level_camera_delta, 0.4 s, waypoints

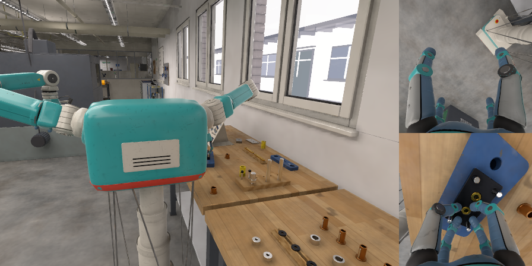R 37 474 1302, 2 100 -1, 97 -2 -25, 25, tips 0 -19 123, 20 0 123, 0 19 123, -19 0 123. L -659 251 1027, 0 100 0, 96 0 27, 126, tips 0 73 123, 73 0 123, 0 -73 123, -73 0 123. Base. Camera 529, 0 26 97, 100 -1 0

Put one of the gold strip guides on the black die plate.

R500494500500500500501t500500499i500500499m500500500r500500500 L500500500 B500500500
